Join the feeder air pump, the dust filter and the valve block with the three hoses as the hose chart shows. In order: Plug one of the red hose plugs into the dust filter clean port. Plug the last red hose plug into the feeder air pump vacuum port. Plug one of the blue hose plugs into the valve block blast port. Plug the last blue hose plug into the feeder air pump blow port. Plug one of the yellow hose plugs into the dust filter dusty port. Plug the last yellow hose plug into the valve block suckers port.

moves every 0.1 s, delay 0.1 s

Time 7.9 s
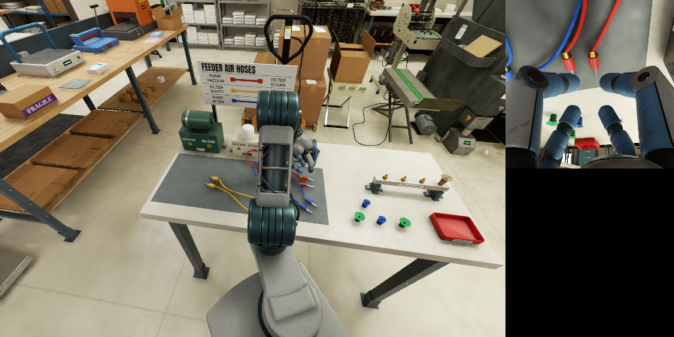C546 R556654402540590482587469539039t500471658i529500658m500529657r471500658e513563356 E473546

R501505501499499497500
R502510501498497494500
R502517502496494490500
R504522501495493487500
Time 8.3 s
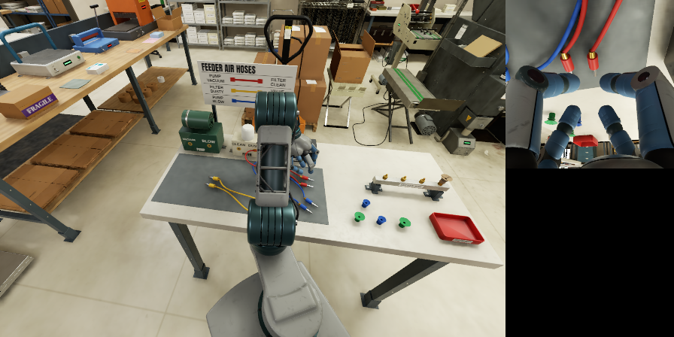C546 R556656402544588482585466541039t500471658i529500658m500529657r471500658e512564358 E473546

R504525501495494487500
R503524501496495489500
R501519501498497492500
R500514500t500505500i494500500m500495500r506500500
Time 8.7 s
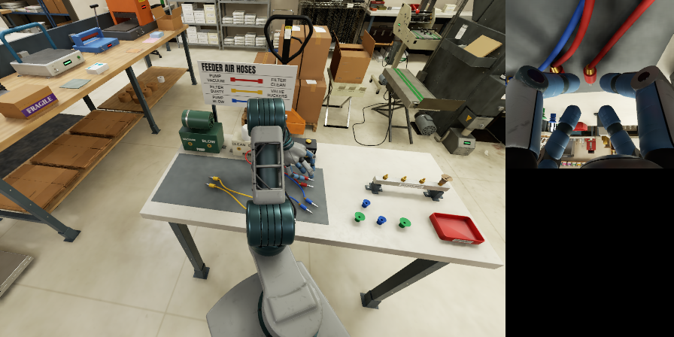C546 R558665403560577480574455551039t500471658i529500658m500529657r471500658e506573366 E473546

R500509500500499499500
R500507499t500504500
Rt500504498i492500497m500492497r509500496
R501505500t500510495i483500492m500483492r518500491
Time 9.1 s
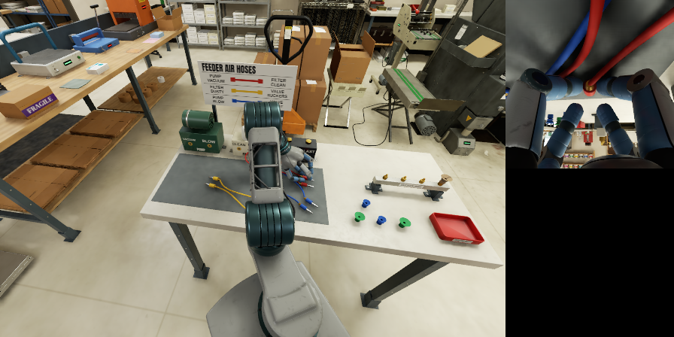C546 R558669403563575481571453552029t500477657i523500657m500525657r476500658e505576368 E473546

Rt500519490i471500483m500471483r530500482
Rt500525485i462500473m500465475r534500475
Rm500475482r525500482
hold
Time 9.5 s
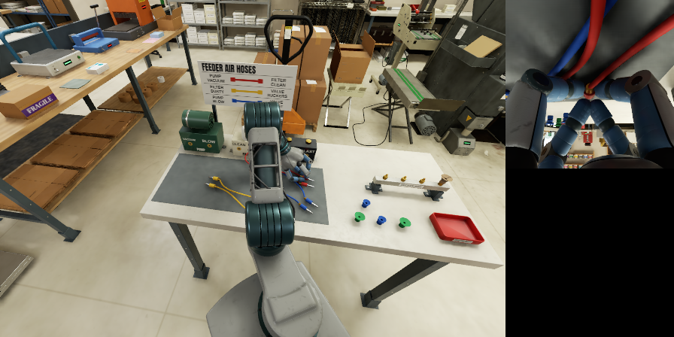C546 R558670403563575481571453552011t500480655i519500655m500510650r492500650e505576368 E473546

hold
R501491499
R500479499500499500500
R494463500500495499500
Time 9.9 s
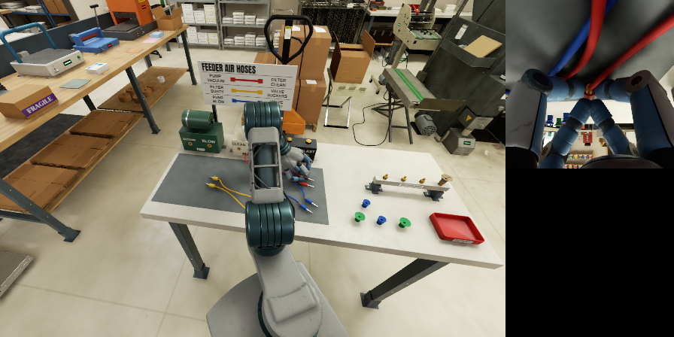C546 R558668403563575481571453552011t500480655i519500655m500510650r493500650e505575368 E473546

R485452501500490499500t500519490i470500480m500482488r516500488
R475453503499482499500t500514494i477500487m500490494r509500494
R469461504499476499500t500516492i474500484m500486491r512500492
R464470505500474498500t500519490i471500481m500482488r516500489
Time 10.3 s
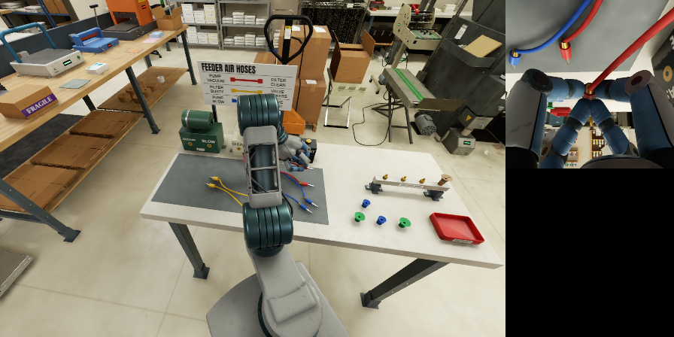C546 R552650404566575491562453563011t500480655i519500655m500510651r492500650e501564357 E473546

R461477506500474498500t500519490i471500482m500483489r516500489
R459486507500474498500t500516492i475500485m500487492r512500492
R457493507500473499500i474500484m500486491r513500491
R455497506500473499500t500519490i470500481m500482488r517500489
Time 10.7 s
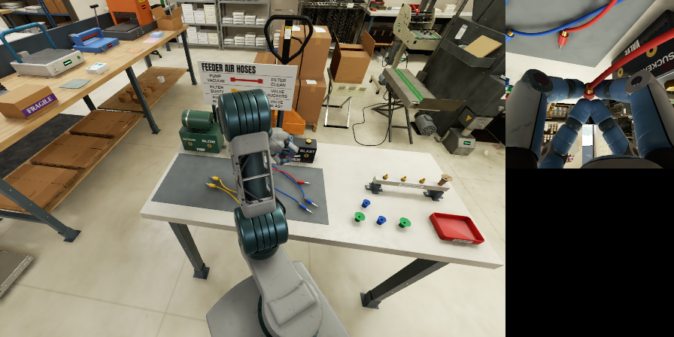C546 R536640407566573518531451582012t500480655i519500655m500510651r492500650e494556341 E473546

R455499507501473499500t500517492i474500485m500486491r513500492
R455500507501474500500t500519490i471500481m500482488r516500489
R455501507500474500500t500522488i467500478m500479485r520500486
R455501507501473499500t500525485i464500474m500476482r523500482
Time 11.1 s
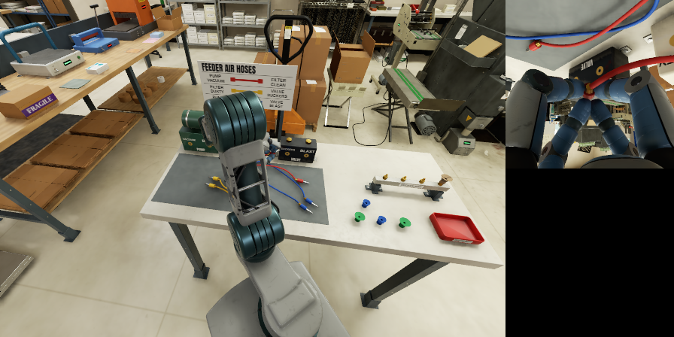C546 R516639411555571543496450587012t500479655i519500655m500510651r492500650e491552330 E473546

R455502508501473499500t500523487i468500478m500479485r520500485
R455503508501473500500t500518491i474500484m500485490r514500491
R457504508501473500500i475500484m500486491r513500491
R461504507501476500500t500520489i471500481m500482488r517500488
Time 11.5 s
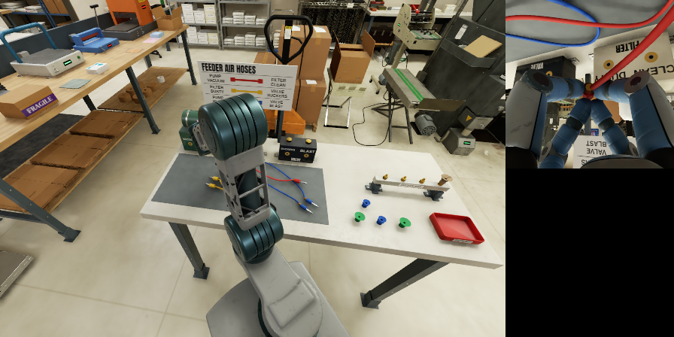C546 R495640414534570563461450577012t500479655i518500655m500510651r493500650e491550324 E473546

R467504506501479500500t500523487i468500478m500478485r520500485
R475504505501485500500i469500479m500479485r519500486
R485502503500490501500i468500478m500478485r520500485
R493501502500495501500i469500479m500480485r519500486
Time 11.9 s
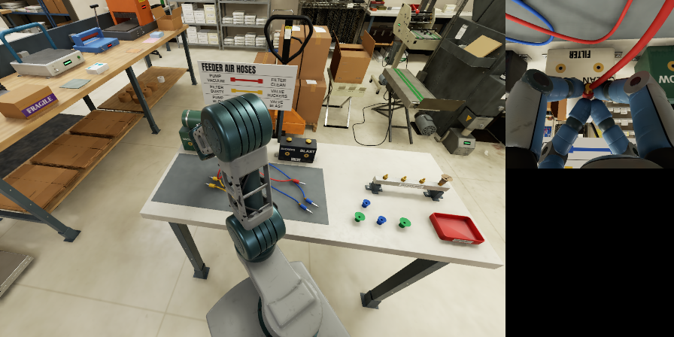C546 R480642417514569571439449561012t500479656i517500655m500510651r493500650e492550323 E473546

Rt500517491i477500486m500487491r512500492
R499500500t500512495i485500492m500494497r504500498
Rt500511495m500495497
Ri485500492
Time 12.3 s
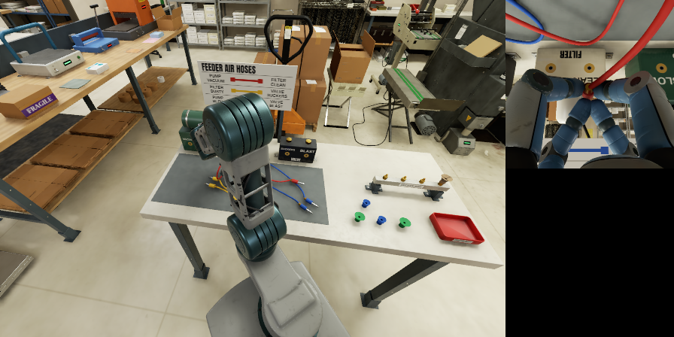C546 R478642418510569572437449558013t500478656i518500655m500511651r492500651e493550323 E473546

hold
hold
hold
R501501500
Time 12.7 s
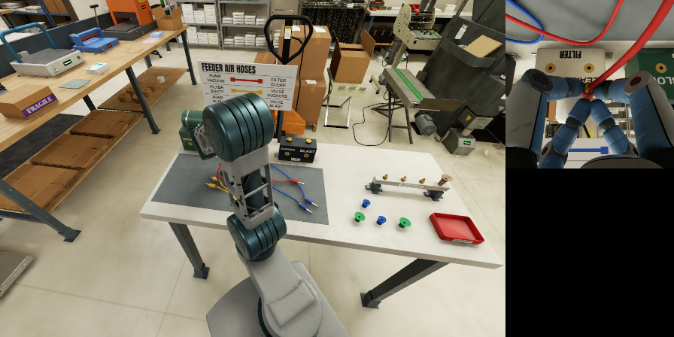C546 R478642418510569572437449558015t500478656i518500655m500511652r491500651e493550323 E473546

R501507501
R501515503
R502526506
R502534508
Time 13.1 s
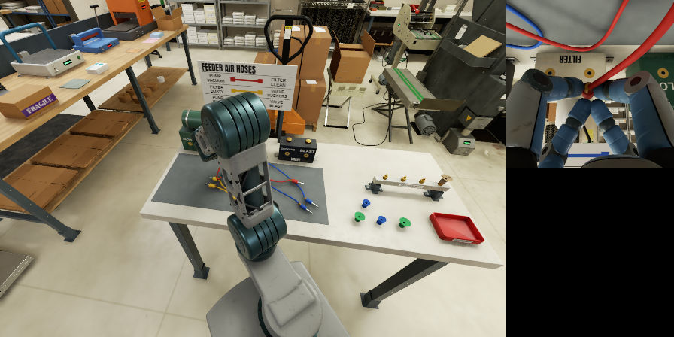C546 R478647419510569572437449558015t500478656i518500655m500511652r491500651e492551326 E473546

R502531507t500514493i484499491m500491495r507500495
R502523506t500517492i480499489m500488493r511500493
R502513509500499500500t500516492
R502507514t500513494i485500492m500493496r505500497
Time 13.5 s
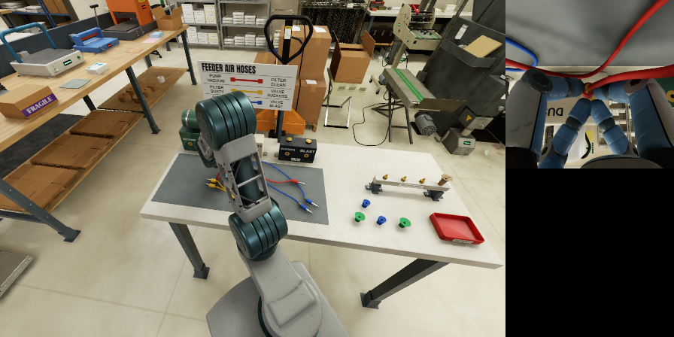C546 R479659422510569572437449558014t500478656i518500655m500511652r492500651e486555337 E473546

R502503514
R502501511
hold
hold
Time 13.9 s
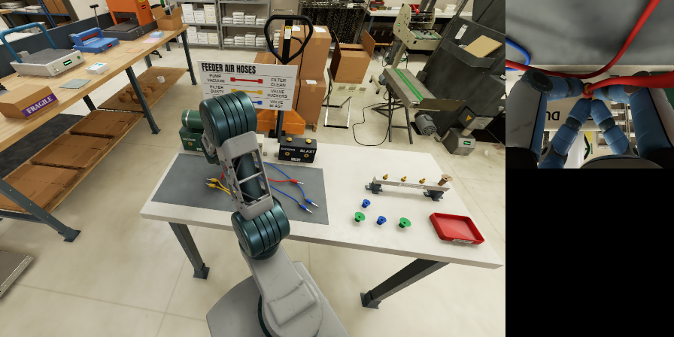C546 R480660427510569572437449558014t500478656i518500655m500511652r491500651e487557341 E473546

R500500500
hold
hold
hold
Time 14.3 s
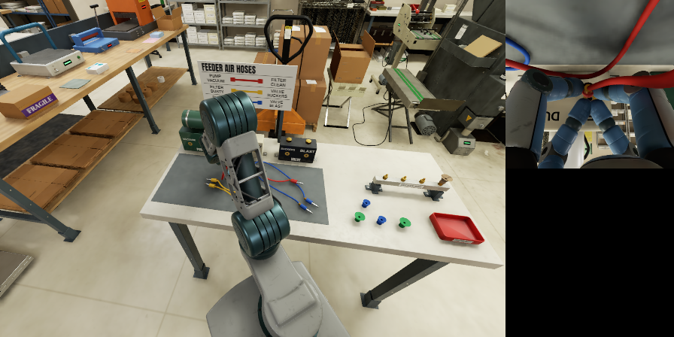C546 R480660427510569572437449558014t500478656i518500655m500511652r491500651e487557341 E473546

hold
hold
hold
hold
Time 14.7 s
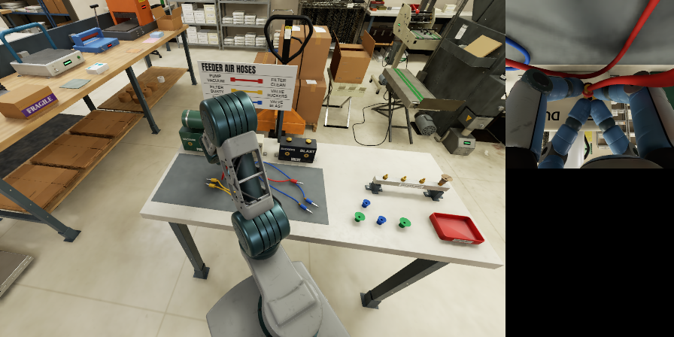C546 R480660427510569572437449558014t500478656i518500655m500511652r491500651e487557341 E473546

hold
R499500502502497499500
R498501504504495499500
R499501505503496500500
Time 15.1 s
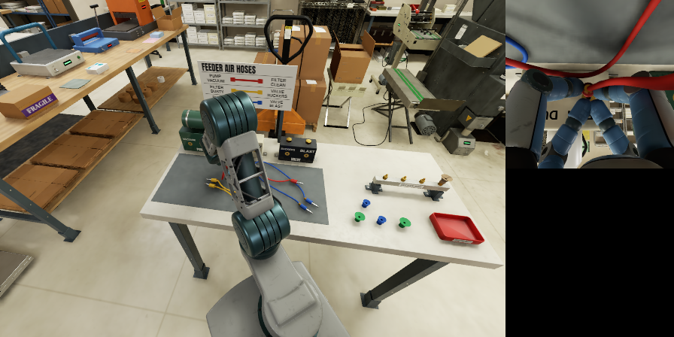C546 R480660428508568573435448555014t500478656i518500655m500511652r491500651e487558342 E473546

R501500505
R501500506501500500500
R500500506
R500500506
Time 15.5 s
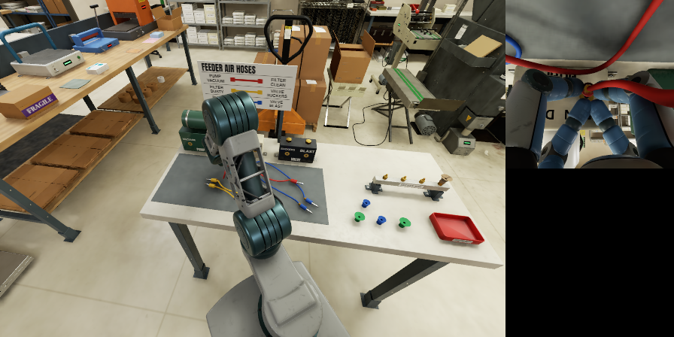C546 R479660430506566575433447552014t500478656i518500655m500511652r491500651e487558343 E473546

R502499506t500514494i483500491m500491495r507500496
Rt500517492i479500488m500487492r511500493
Rt500520490i475500485m500484490r515500490
Rt500523488i472500482m500480487r518500487
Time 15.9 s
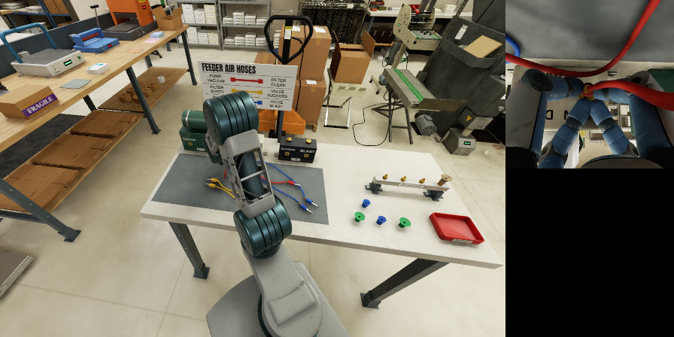C546 R480660431506566575433447553014t500478656i517500655m500511652r492500651e488559344 E473546

Rt500525485i468500478m500477483r521500484
Rt500527484i466500475m500474480r524500481
hold
Rr523500482
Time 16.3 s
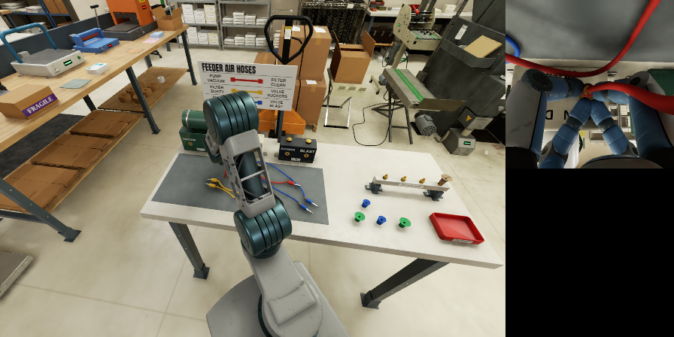C546 R480660431506566574433447553013t500478656i516500654m500510651r493500650e488559344 E473546

Ri467500476
R501500504
R500500500
R499500496
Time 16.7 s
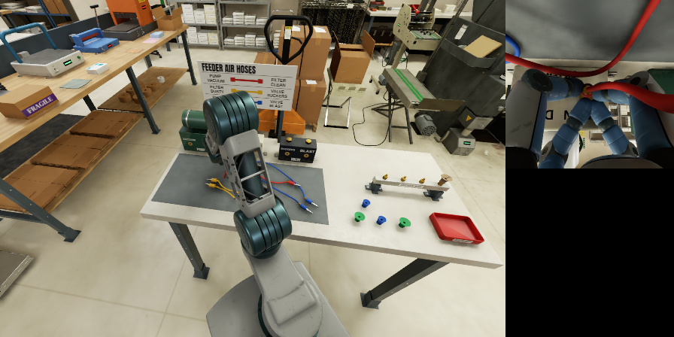C546 R480660431506566575433447553013t500478656i516500654m500510651r493500650e488559344 E473546

R499500492
R499500491t500523487i473500482m500480486r518500487
Rt500518491i479500488m500487492r511500493
Rt500513495i487500494m500494497r503500498
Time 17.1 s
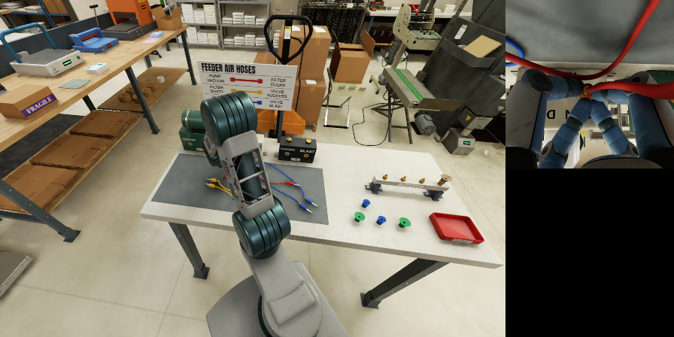C546 R479660428506566575433447552013t500478656i516500654m500510651r493500650e487558342 E473546

hold
Ri486500493r505500497
hold
hold
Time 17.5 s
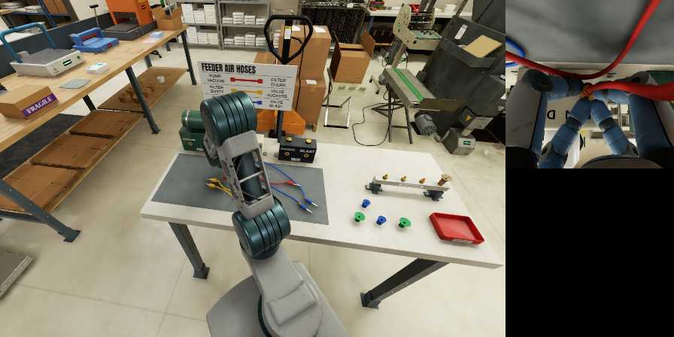C546 R479660428506566575433447552015t500477657i517500655m500511652r491500651e487558342 E473546

hold
hold
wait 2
R500500500504501500500
R500500501508501499500
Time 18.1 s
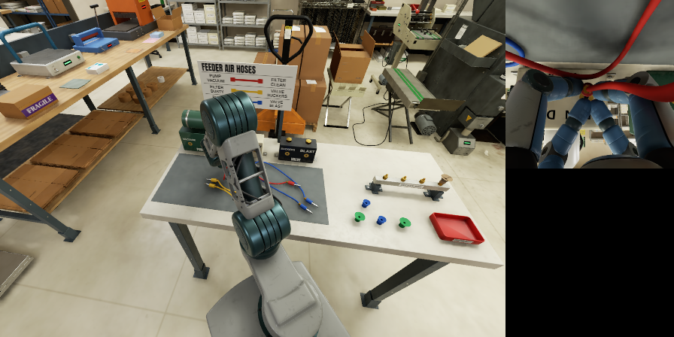C546 R479660428506566575433447552015t500477657i517500655m500511652r491500651e487558342 E473546

R500500502t500516492i483500491m500490494r508500495
R500499504
R502500506t500515494i485500493m500492496r506500497
R501500506
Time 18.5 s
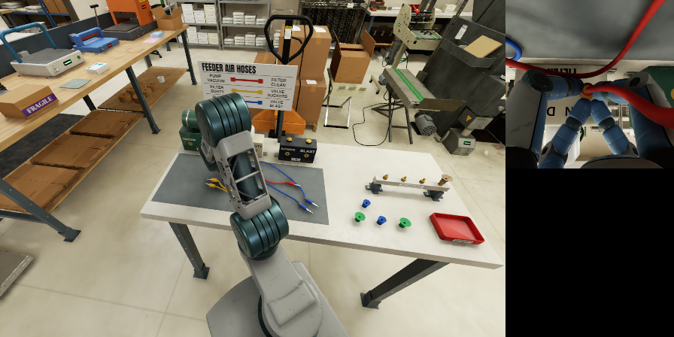C546 R480660429508560579433444549015t500477657i516500655m500511652r492500651e484559343 E473546

R500500505
R501499505501500500500t500517492i482500490m500490494r509500495
R501500506t500520490i478500487m500485491r513500492
Rt500522488i475500484m500482488r516500489
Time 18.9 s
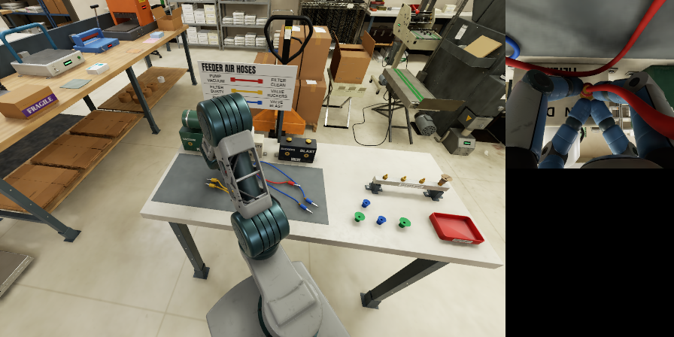C546 R480660430508561579433444549015t500477658i516500655m500511653r492500651e484560345 E473546

Rt500525486i471500481m500478485r519500486
Rt500527484i468500478m500475482r522500483
Rt500530482i466500475m500472478r525500480
Rm500473479
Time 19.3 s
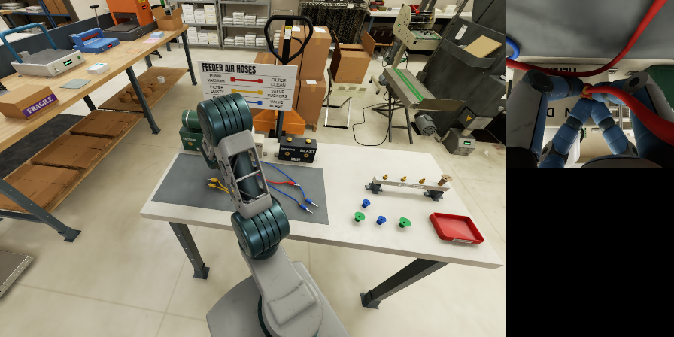C546 R480660431508561579433444549014t500477657i515500654m500510652r493500651e484560345 E473546

Rr524500481
hold
R500499503
R499499497
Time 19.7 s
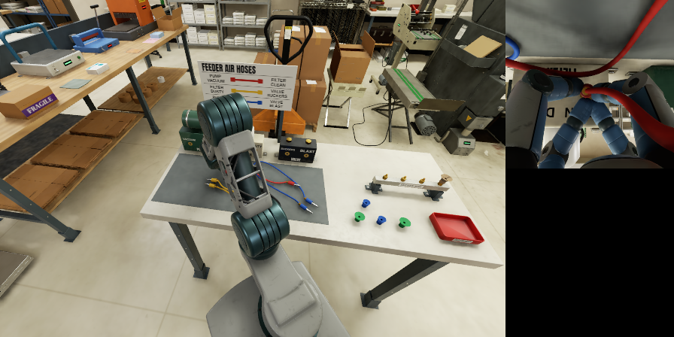C546 R480660431508561579433444549014t500477657i514500654m500510652r494500650e484560345 E473546

R499500492502501500500
R498501491505503499500t500527485i471500480m500477483r520500485
R498501494508505499500t500522489i478500487m500484489r513500491
R498501495509505499500t500517492i484500492m500490494r507500496
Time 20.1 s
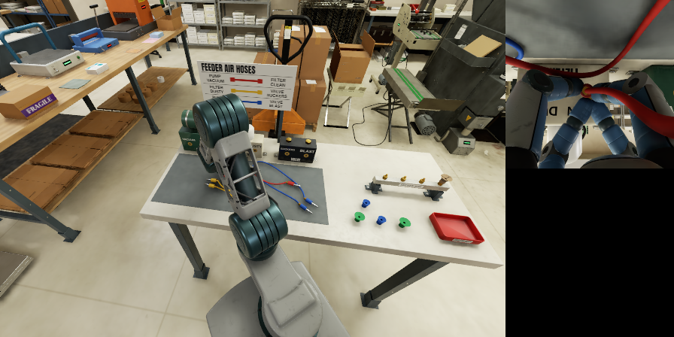C546 R479660428509558581434442548014t500477657i514500654m500510652r494500650e481561344 E473546

R499501496508505499500t500520490i480500489m500486491r511500493
R499500497505503499500t500523487i476500484m500481487r516500489
Rt500526485i472500481m500477484r520500486
Rt500524487i475500484m500481487r516500489
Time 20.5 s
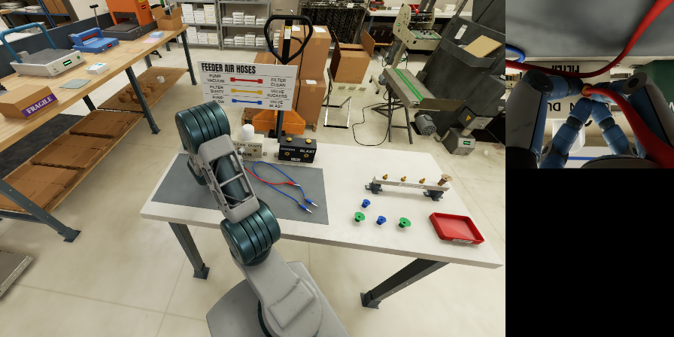C546 R479660426515549586436438546015t500477658i515500654m500511652r493500651e472565344 E473546

Rt500520491i482500490m500487492r510500494
Rt500516493i487500493m500492495r505500497
hold
hold
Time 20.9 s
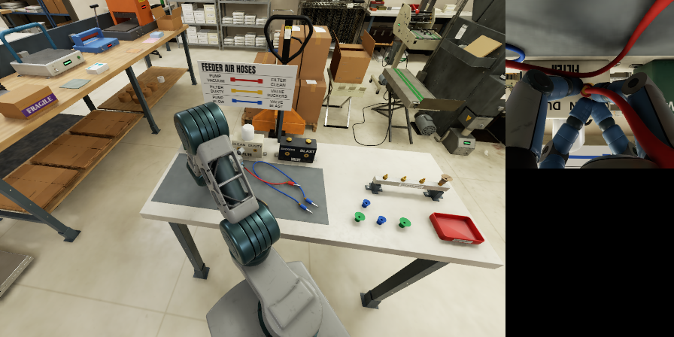C546 R479660426515549586436438546016t500476658i514500654m500511653r493500651e471565344 E473546

hold
hold
hold
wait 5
R500501503502501499500
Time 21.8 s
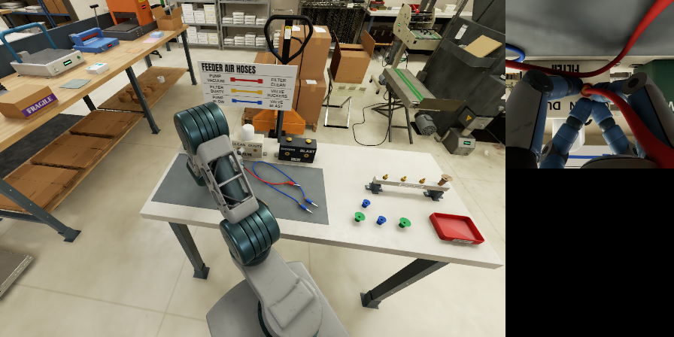C546 R479660426515549586436438546017t500476658i515500654m500512653r493500651e471565344 E473546

R500501505504501499500
R499501505t500518491i484500491m500489493r508500495
R500500504t500517492i485500492m500490494r507500496
R501500505i486500493m500491495r506500496
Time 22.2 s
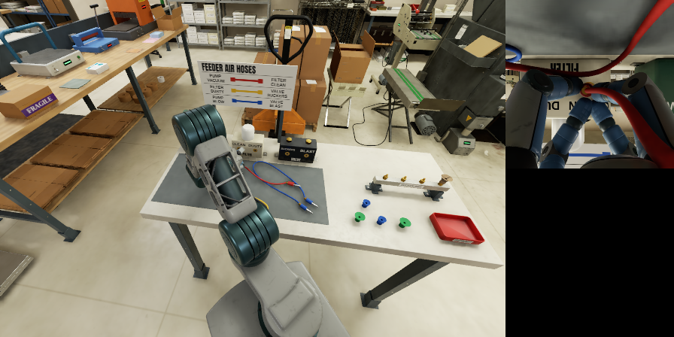C546 R479660428516546588436437544017t500476658i515500654m500512653r493500651e469568346 E473546

R501500506
R501500506
R501500504
R500500503
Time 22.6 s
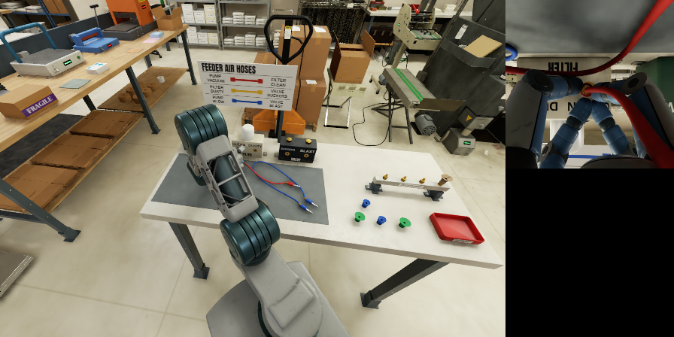C546 R479660430516546588436437544017t500476658i515500654m500512653r493500651e470568347 E473546

hold
hold
hold
R500501503
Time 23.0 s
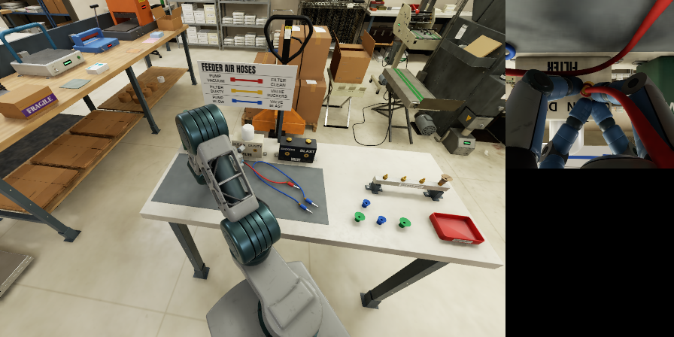C546 R479660431516546588436437544017t500476658i515500654m500512653r493500651e471568347 E473546

R501501506
R501501506
R501500505t500518491i484500491m500489493r508500495
R501500505t500521489i480500488m500485490r512500492
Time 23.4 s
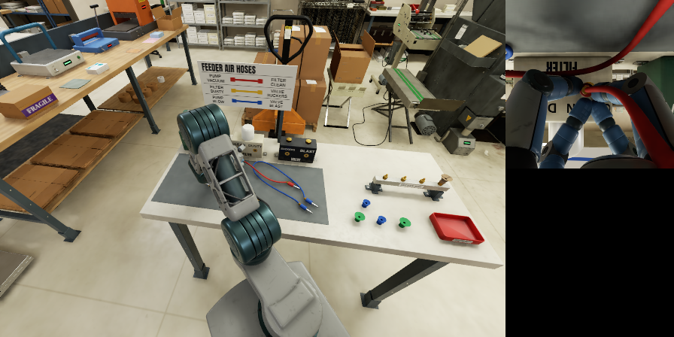C546 R480660432516546587436437545017t500476658i515500654m500512653r493500651e471568348 E473546

R501500506t500524488i476500485m500481488r516500490
R501500506t500526486i473500482m500478485r519500487
R501500506t500529484i470500479m500475482r522500484
R501500505t500531481i467500475m500472478r524500480
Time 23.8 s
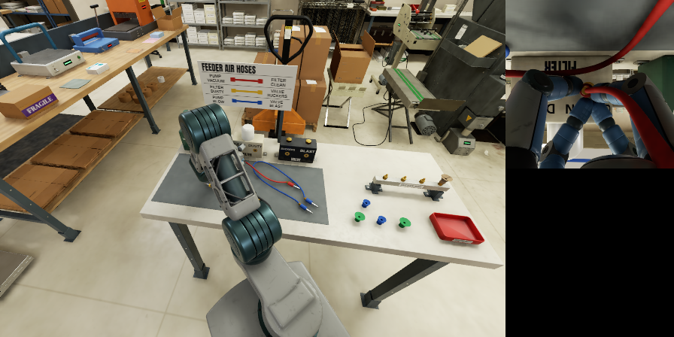C546 R480660434516546587436437545016t500476658i513500654m500511652r494500651e472569349 E473546

R501500506
R502500507r523500481
R502500507i469500476
R502500509
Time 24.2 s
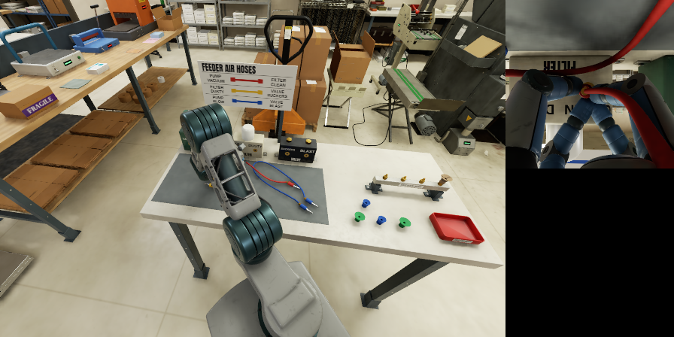C546 R480660435516546587436438545016t500476658i512500653m500511652r495500650e473569350 E473546

R502500510
R502500510
R502500510
R502500510
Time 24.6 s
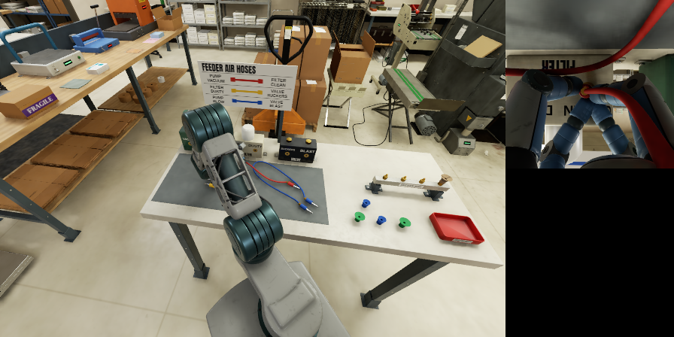C546 R480660436516546587436438545016t500476658i512500653m500511652r495500650e473569350 E473546

R502500510
hold
hold
R501500503
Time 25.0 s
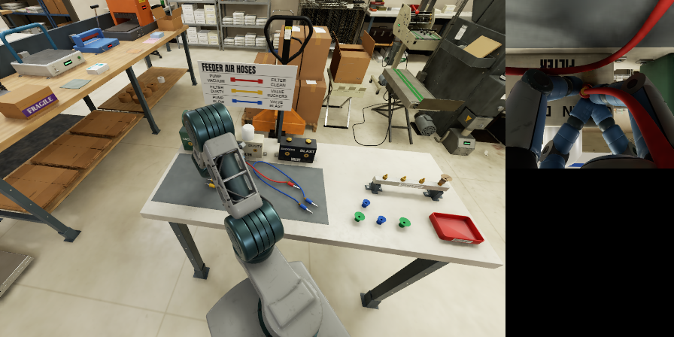C546 R480660438516547587436438545016t500476658i512500653m500511652r495500650e474569351 E473546

R500500499i470500478m500472479r523500482
R500500498t500524487i478500486m500481487r514500490
R501500498t500510495i497500498m500499499r496500501
Rt500500499i511500504m500512505r482500507
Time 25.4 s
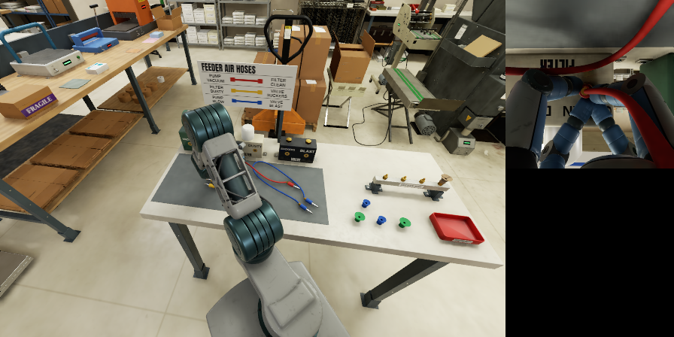C546 R480660437516546587436437545016t500476658i512500653m500511652r495500650e473569350 E473546

Rt500500499i514500504m500514505r481500507
Ri514500504
R500501499t500497500i515500504m500514504r488500503
R499499497t500496500i507500501m500514503r488500502
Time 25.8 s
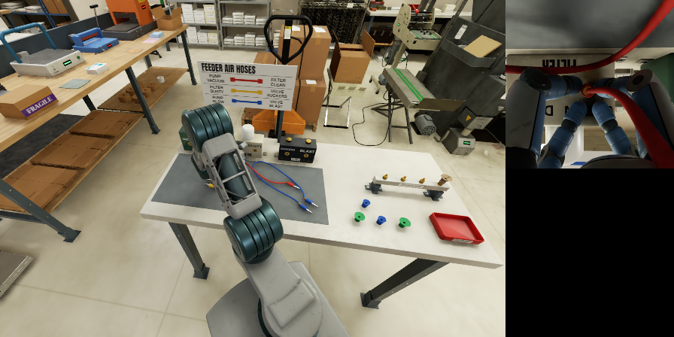C546 R480660436516546587436437545025t500475657i524500657m500519655r481500655e473569350 E473546

R498496493500500500500t500495500i503500500m500515503r487500502
R498489489496500501500i499500499m500514503r489500502
R499481485492501502500t500499500m500506501r498500500
R504469477487506503500m500498500r502500500
